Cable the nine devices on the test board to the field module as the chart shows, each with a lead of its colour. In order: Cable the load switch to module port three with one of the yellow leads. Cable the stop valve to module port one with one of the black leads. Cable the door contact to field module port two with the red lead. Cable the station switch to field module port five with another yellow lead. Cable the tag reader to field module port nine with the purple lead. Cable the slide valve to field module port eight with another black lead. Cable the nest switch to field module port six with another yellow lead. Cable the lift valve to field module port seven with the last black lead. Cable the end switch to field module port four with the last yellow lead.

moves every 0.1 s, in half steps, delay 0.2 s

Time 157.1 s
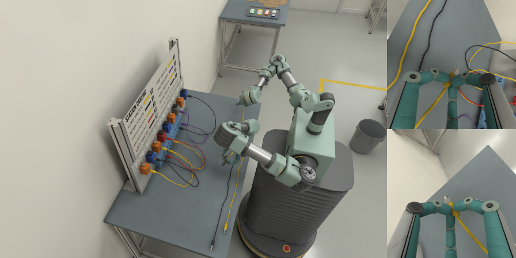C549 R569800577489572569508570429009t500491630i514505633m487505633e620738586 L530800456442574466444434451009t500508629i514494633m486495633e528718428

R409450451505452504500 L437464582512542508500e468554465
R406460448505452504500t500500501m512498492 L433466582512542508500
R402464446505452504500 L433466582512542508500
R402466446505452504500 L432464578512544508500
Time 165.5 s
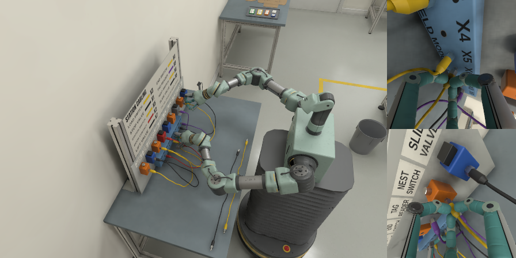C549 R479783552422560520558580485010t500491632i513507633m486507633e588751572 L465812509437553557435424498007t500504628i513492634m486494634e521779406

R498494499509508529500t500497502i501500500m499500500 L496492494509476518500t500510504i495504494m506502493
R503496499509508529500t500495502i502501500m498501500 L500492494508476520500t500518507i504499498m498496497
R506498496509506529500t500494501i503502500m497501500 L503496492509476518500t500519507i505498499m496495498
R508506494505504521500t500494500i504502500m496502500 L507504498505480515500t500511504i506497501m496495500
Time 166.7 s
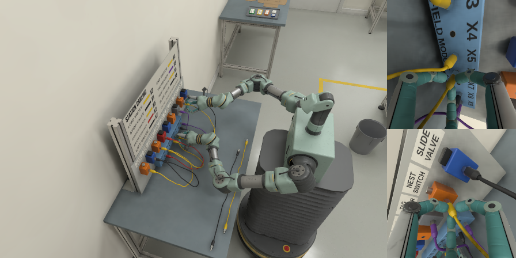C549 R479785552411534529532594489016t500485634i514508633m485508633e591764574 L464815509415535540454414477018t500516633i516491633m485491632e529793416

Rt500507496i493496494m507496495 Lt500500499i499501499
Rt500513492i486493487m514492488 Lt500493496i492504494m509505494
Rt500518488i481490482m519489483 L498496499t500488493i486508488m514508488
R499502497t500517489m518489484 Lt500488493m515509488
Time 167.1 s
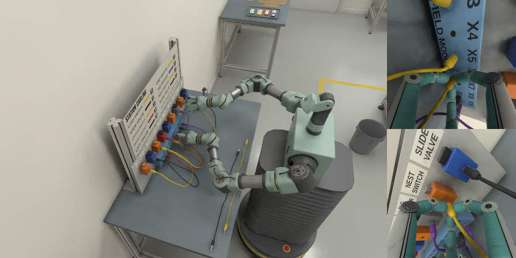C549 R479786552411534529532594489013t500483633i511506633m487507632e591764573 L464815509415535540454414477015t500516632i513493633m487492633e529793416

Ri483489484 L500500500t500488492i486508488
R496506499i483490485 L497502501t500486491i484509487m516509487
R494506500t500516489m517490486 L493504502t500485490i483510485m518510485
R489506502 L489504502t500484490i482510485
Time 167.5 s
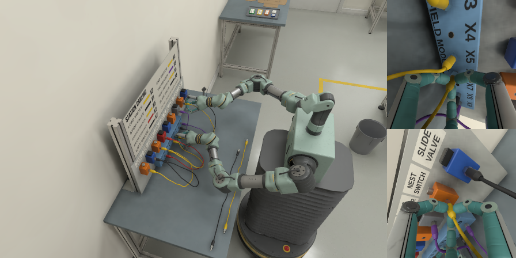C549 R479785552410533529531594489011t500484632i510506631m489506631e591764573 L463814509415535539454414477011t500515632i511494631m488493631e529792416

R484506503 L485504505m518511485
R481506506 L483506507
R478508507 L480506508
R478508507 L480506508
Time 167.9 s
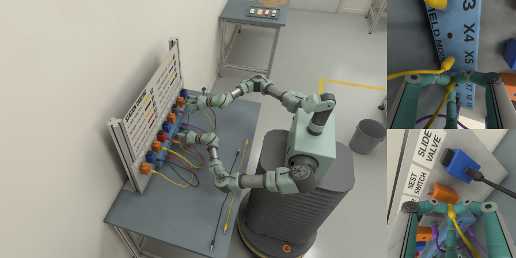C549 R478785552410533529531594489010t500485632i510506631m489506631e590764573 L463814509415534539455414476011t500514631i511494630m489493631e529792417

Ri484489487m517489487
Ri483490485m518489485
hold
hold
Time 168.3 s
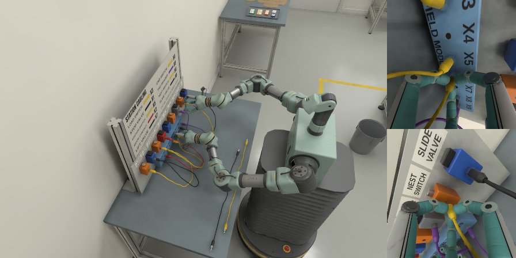C549 R477785553410533529532594489010t500485631i510506631m489507631e589764572 L461814509415534539455414476011t500514631i511494630m489493631e529791418

R493508502 L495506502
R500508500 L499506502
R503508499 L502506501
R503508499t500512493i486492490m514492490 L503506499
R503508499t500504498i495497497m506497497 L503506499t500489493i487507490m513508490
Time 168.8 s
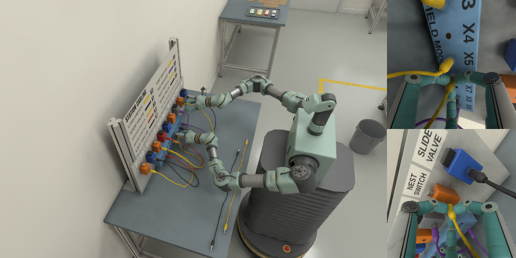C549 R477785553410533529531594489010t500485631i510506630m489507630e589764572 L461814509415534539455414476011t500514631i511494630m489493631e529791418

Rt500500499i500501500m500501500 Lt500498498i497501498m503502498
R501506498t500498499i501501500m499501500 L502506501t500504501i505497502m496497502
Rt500498499i502502499m498502499 Lt500504501i506496502m495496502
Rm499501500 Lt500504502i506496502m495496502
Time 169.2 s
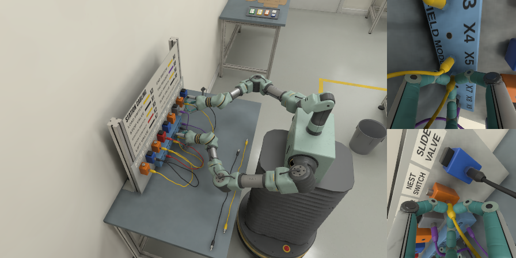C549 R477785553411534529532594489014t500483631i511506631m487507631e590764573 L462814509415534540454414477013t500516631i512494631m487493631e529792417

Ri501501500m499501500 Lm497498501
R503498497 Lt500501500i501499500m499500500
Rt500501500
R505498498 L504496495
R508496494 L508494494501500498500t500499500
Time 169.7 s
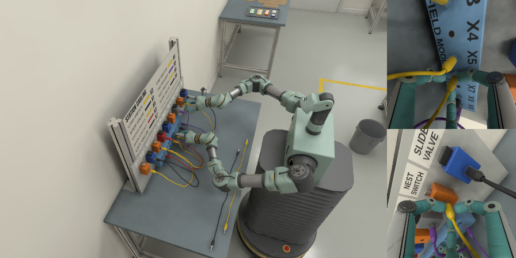C549 R477786553411534529532594489018t500480631i513508631m486508631e590764573 L462815510415535540454414477024t500520633i517490633m483490633e529792417

R520492492 L523486489498504489500
R534484487t500502499 L542472483495510479500
R555476481 L569446473490514469500
R571470472t500501500i502501500m499501500 L588422468488518462500e467448456
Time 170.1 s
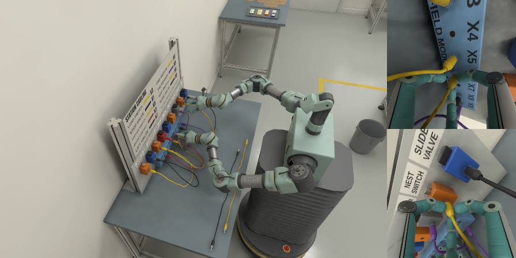C549 R479786552411535529533594488017t500481631i513508631m486508631e590764573 L463814509417538540451416477023t500519633i517490632m483490633e529792416

R583468470t500500501i503501501m498501501 L597402465488518457500
R588472468t500499501 L598394463486514455500
R585474464t500499501i502501501m498501501 L597396460484506454500
R582480455t500499501i501501501 L593402452482494455500
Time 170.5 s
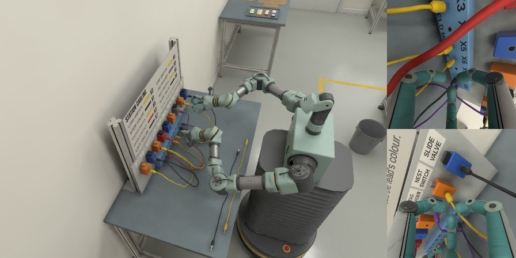C549 R490782549411534529532594489019t500482631i515509631m485509631e595763576 L477804505430556544433426487023t500519633i517490632m483490633e524786409

R577490445497500490500m499500501 L590420432482480462500
R571502436495500479500 L581436408482468468500
R565510430490502469500 L564464385483460477500
R560516426488502462500 L547484368484456484500
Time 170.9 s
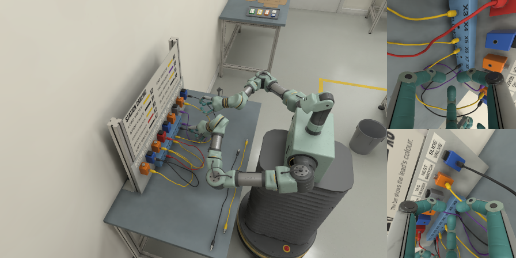C549 R503780542411536529534593488021t500481632i516509632m484509632e600762579 L492790496444574537419443490023t500519633i517490632m483490633e519772409

R555520424487504459500 L534504361483452488500
R551522423488506457500e436450465 L527514359484452490500
R548524424486514461500 L523518357482450491500
R549524422485522465500 L521520357484452492500
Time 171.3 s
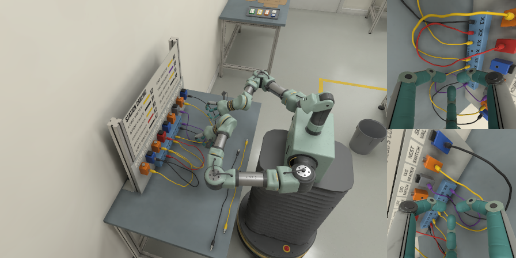C549 R514784529423557527554582480022t500481633i516509632m483509633e592757575 L501789473444582514418449473023t500519633i517490632m483490633e516753398

R551524421489532473500 L521520357483450494500
R554524419490538480500t500496500i504502500m497502500 L522520359483450494500t500504500i503498500m496498500
R555524418496542488500t500495500i505503500m496503500 L524520362482450496500t500505500i504498500
R554524419498544493500 L523520364482452498500e514452450
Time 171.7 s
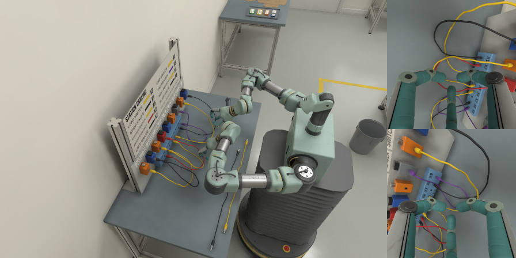C549 R521788518436570530563571469022t500481633i516509632m483509633e583749569 L503792452446584495424449459023t500519633i517490632m483490633e516743389

R555524422501544498500 L521522363480452502500e514462450
R555526422500546500500 L521524363480454502500
R555526422500546500500 L521524363480454503500
R553526421500548500500 L521522363480454503500
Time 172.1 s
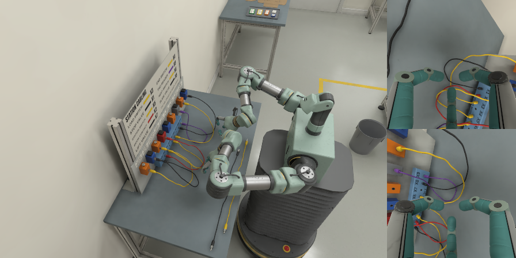C549 R531793504448573545555569452032t500476633i521512632m480512633e565729544 L507796427451582471439444444032t500524633i521488632m479488633e519733378

R555524422500546500500 L518520364480454503500
R556524425499546502500 L517520364480454502500e519492441
R556524425500544500500 L519520362482460502500e522504425
R555526424500544500500 L522520361485466501500e529516413
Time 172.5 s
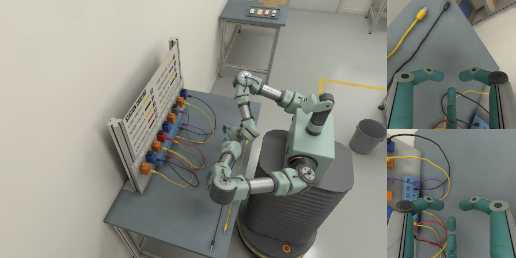C549 R540797492461572557541569440032t500476633i521512632m479512633e557719518 L510800404460577451455437437032t500524633i521488632m479488633e522728369

R553532428500544500500 L523522364489478500500e539528391
R551540433498546499500 L521526368
R548554449498546499500e485542423 L518536373
R542568466498546499500 L512548377
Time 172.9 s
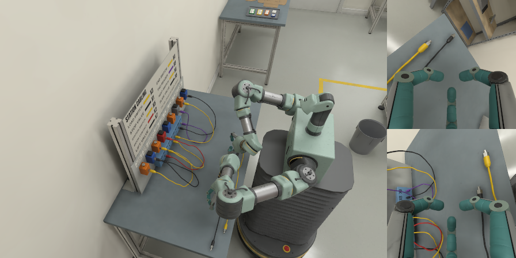C549 R548803481476572565524569432032t500476633i521512632m479512633e555718498 L514804381468574441465432435032t500524633i521488632m479488633e528732353

R531572490498544499500 L503560395
R518568510498542499500 L495566413
R510552520498538499500 L491558442
R503536520498532499500 L492544463
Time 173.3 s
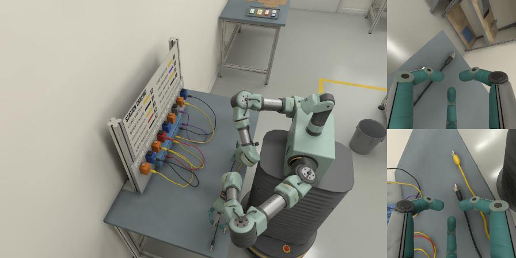C549 R554814477493573569507569428032t500476633i521512632m479512633e553727491 L515813363469574440465432435032t500524633i521488632m479488633e539744334

R504518514498520499500 L496524482
hold
L503500499
hold
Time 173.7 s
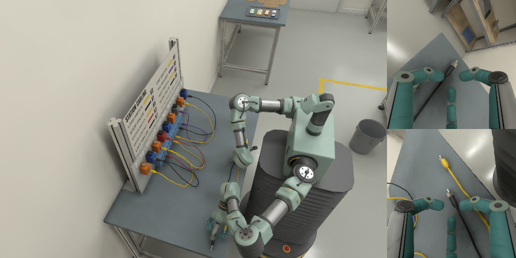C549 R555819479503573568497568427032t500476633i521512632m479512633e552730493 L513819358468573440465432436032t500524633i521488632m479488633e543749330

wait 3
R501498503 L502496505
R502498505 L504496508
hold
hold
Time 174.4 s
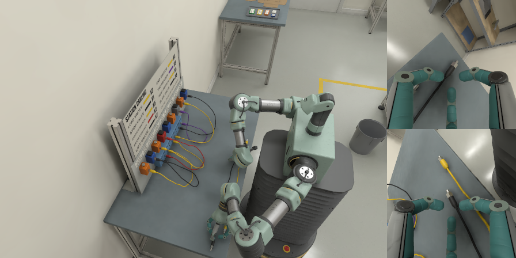C549 R555819479504573568497568427032t500476633i521512632m479512633e552730493 L513819358468573440465432436032t500524633i521488632m479488633e543749330

hold
hold
R502504511499502502500 L496502488
R503510522499504502500 L489508477500502500500
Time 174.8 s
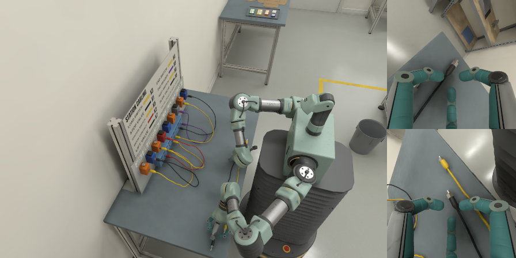C549 R555819480504573568497568427032t500476633i521512632m479512633e552730493 L513819358468573440465432436032t500524633i521488632m479488633e542749330

R502520530500506500500 L487520466
R503528529500506500500e494530530 L487528466499502502500
R503528522e493538525 L492528474
R502524513e494538523 L495524485
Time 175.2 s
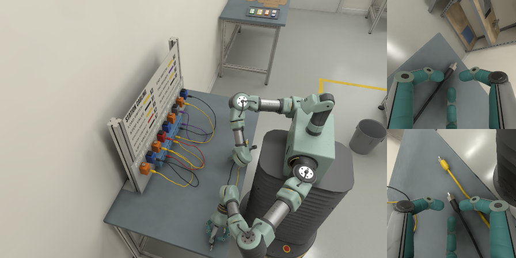C549 R555821483505573568495568427032t500476633i521512632m479512633e551731495 L511821355468573440464432436032t500524633i521488632m479488633e545751328

Re496526511
Ri500501501 Lm500499500
Rt500505500i498500502m503499501 Lt500495500i497500501m504501501
Rt500506500i497500502m504499501 Lt500494500i496501501m505501500
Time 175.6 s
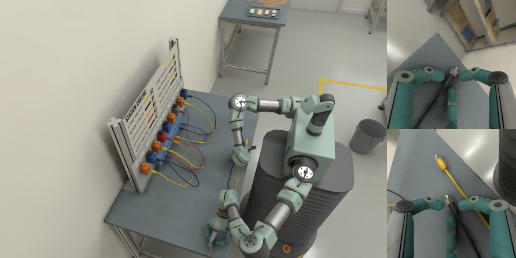C549 R555824484505574567494568426031t500476633i520510631m479511632e550736499 L510825352467573440464432436031t500524633i521490632m479489632e547753326

L503504499
Rt500504500i496500501m505499500 Lt500496500i495500500m505501500
Rt500503500i495500501m505499500 Lt500497500i495500500m505501500
Rt500503500m505499500 Lt500496499i495500500
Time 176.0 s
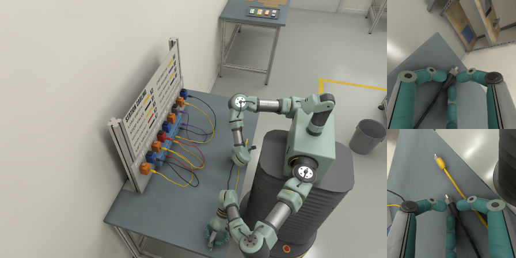C549 R555824484506574567494567426023t500482632i519508632m482508633e550737499 L510825352467573440464432436022t500519633i518492632m483492632e547753326

Rt500504500i495500501m505499500 Lt500496499i495500500m505501500
Rt500504500i495500501m505499500 Lt500496500i498499501
Rt500504500i499503500m500502500 Lt500496500i500498500m500498500
Rt500504500i500503500m500502500 Lt500496500
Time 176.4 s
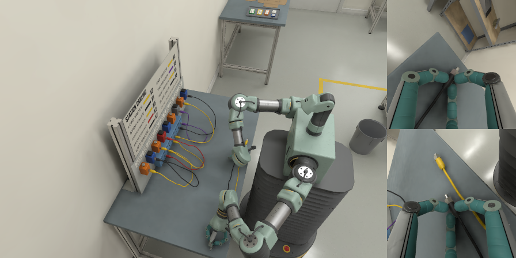C549 R555824485506574567494567426013t500486633i515506633m487506633e550737499 L510825352467573440464432436013t500513632i515494633m487494633e547753326

Rt500504500 Lt500496500
Rt500501499i496501499m503500499 Lt500500499i497499499m502500499
Rt500502498i493499497m506498497 L504500501500500500500t500498498i494502497m506502497
hold
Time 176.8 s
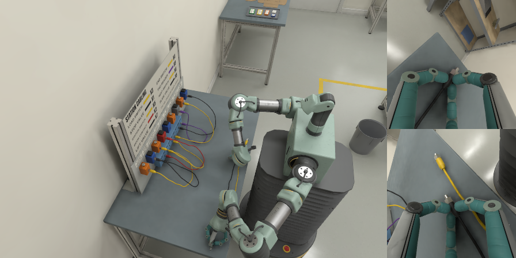C549 R555824485506574567494568427012t500489633i515506632m486507633e550737499 L510825352467573440464432436012t500511633i515493632m486493632e547753326

Rt500503498i493498497m507498497 Li494501497m507502497
Ri492498496m508497496 Lt500498499i493502497
Rt500503498i491498495m508497495 Lt500497499i492502496m508503496
Rt500504498i490498495m509497495 L503500499i491502495m509503495
Ri490497494m510497494 Lt500497498i490503494m510503494
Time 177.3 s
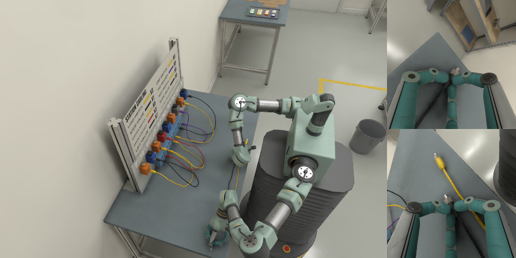C549 R555824485506574567494568427010t500490631i515505632m487505633e550737499 L510825352467573440464432436011t500510631i515494633m487494633e547753326

Lt500497498m510504493
hold
R499496504 L499492502m511503493
R490484503 L494480506
R479466505t500503499i489497494m510496493 L485460512499504502500t500498500i489503493
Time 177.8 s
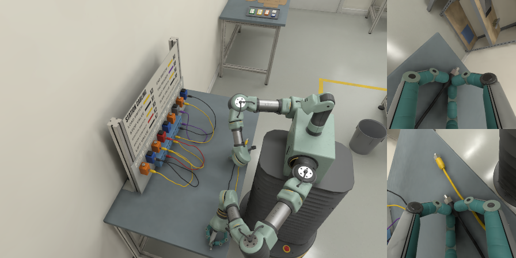C549 R555824485506574567494568427010t500491630i515505632m487505633e550737499 L510825352467573440464432436010t500509630i515494632m487495633e547753326

R468446506 L476438519499514502500t500499501
R464434506t500503499 L472420524499522502500m511503492
R461428503 L467408527499530502500
R458426504e512454508 L467406528499534502500i488503492
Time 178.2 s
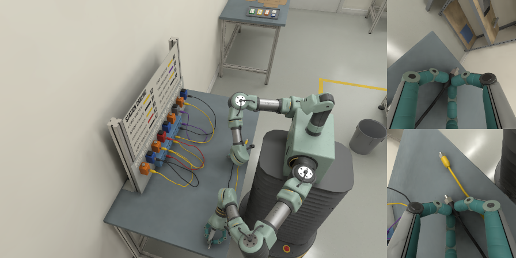C549 R552821485506573568494568427009t500492630i515506633m487506633e551733500 L508821353466573441463432437009t500508630i515494633m487494633e547752326

R455426507e512458513 L465408534499536504500
R449428514503496497500e512464515 L466416543499536504500
R445432519506486494500 L467422552497536503500
R441438524511476487500 L469432563497536501500
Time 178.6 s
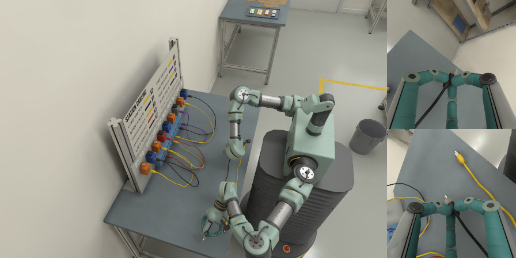C549 R545809486506573568494568427009t500493630i515506633m487506633e553725502 L502807358455573448453431444010t500508630i515494633m487494633e549748324

R438444525512468483500 L470442572499538502500
R438450527514462479500 L473452582499538502500
R435456528516460478500 L474462586499538504500t500500501m512502492
R434460532516458478500 L474468591499536504500
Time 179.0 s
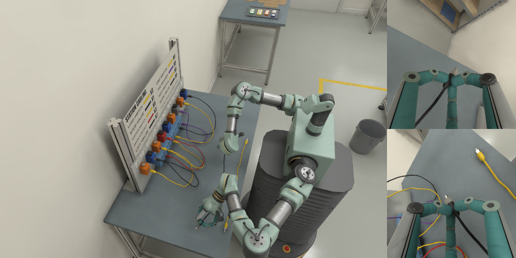C549 R534798489502569572508572431009t500493630i515506633m487506633e555720503 L495795369444572459443430457010t500508630i515494633m487494633e546744327

R432464535516458478500 L474474591499536504500i488502492
R432466537516458478500 L474478591501536503500
R433468538516458478500 L474478591501536503500
R432470535516458478500e495520520 L474478591499538502500
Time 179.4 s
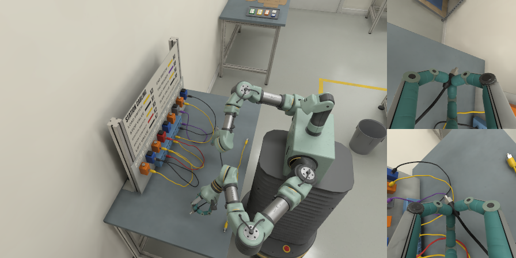C549 R523792494493563577532574442009t500493630i515506633m487506633e554722505 L490790383435570470436429470010t500508631i515494633m487494633e540742333

R432470535516460478500e497518520 L472478590499538504500t500500502
R432476535516458478500e496524524 L472478592499538504500m512502491
R432486537516460478500e494534528 L472480592501536504500
R431498539516458480500e493548538 L474478592501536503500
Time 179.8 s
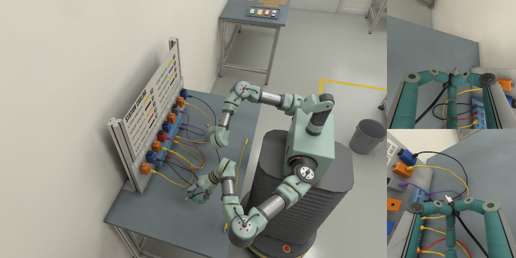C549 R512788499484559580551574456009t500493630i515506633m487506633e554723508 L485787396431570482433428482010t500509631i515494633m487494633e536742338

R429510539516458480500e490566539 L474476591499536502500
R432522537516458480500e490574539 L475476589499538502500
R434536532516458478500e492584535 L473476588499538504500
R439546527516458478500e494592534 L473478588501538503500
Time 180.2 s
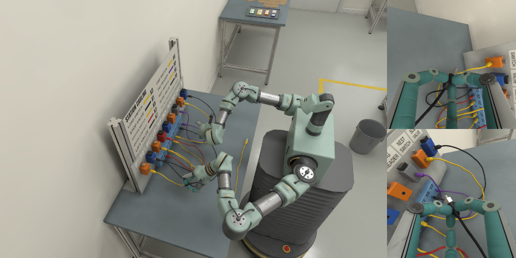C549 R500787505473554580568570476009t500493630i515506633m487506633e553729513 L480785412428569497431428496010t500509632i515494633m487494632e532742344

R443554522516458478500 L472476590501536504500
R448560522516458478500 L472476590501536503500
R449562518516458478500 L474474592499536504500
R451564519516458478500e508588524 L474476591499534502500
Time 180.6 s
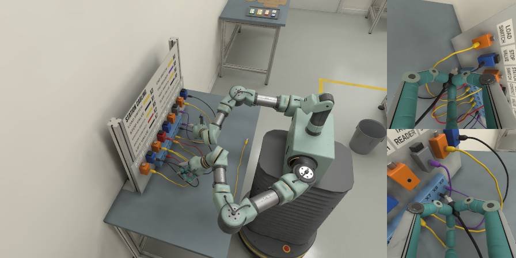C549 R489793510462551577579561498009t500493630i515506633m487506633e552742519 L475781426428568511433427510010t500509632i515494633m487494632e528743350

R449564518514458479500 L474478591499530502500
R451560519513460481500 L478480586501524503500
R453554517512464483500 L479480582
R462544516508472488500 L482482568
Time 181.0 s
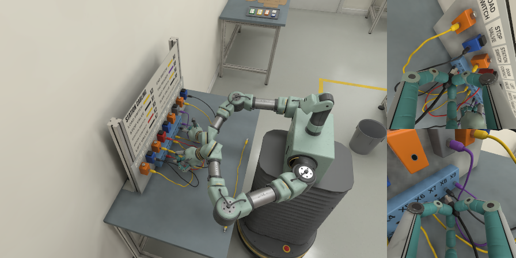C549 R480804512452550572584550522009t500493630i515506633m487505633e553756523 L470778441430567524437426523010t500509632i515494633m487494632e524743357

R473530511505484493500 L488484551
R485518507 L493488531i487502491
hold
hold
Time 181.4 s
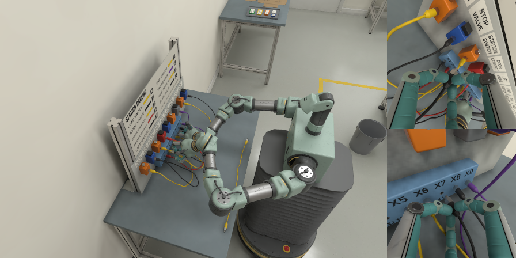C549 R472812515444551566583541538009t500493630i515506633m487505633e553761523 L467775454432567529439426527010t500509632i515494633m487494632e520742368

Lm513502492
hold
L503498503
hold
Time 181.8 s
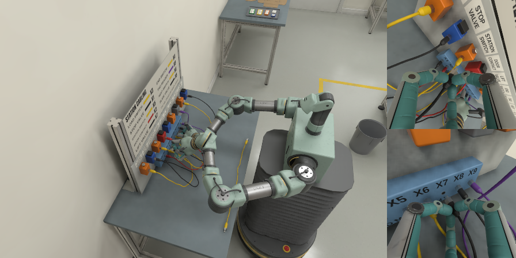C549 R471813515444551566583541539009t500493630i515506633m487505633e553761523 L466775455431567529439425527010t500509632i515493633m487494632e520742368

hold
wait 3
Lt500501500
L503496499
hold
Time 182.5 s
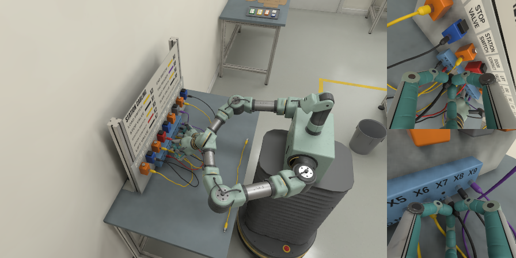C549 R471813515444551565583541539009t500493630i515506633m487505633e553761523 L466775455431567529439425527010t500509632i515493633m487494632e520742369

hold
Lt500499500
L504498501
hold
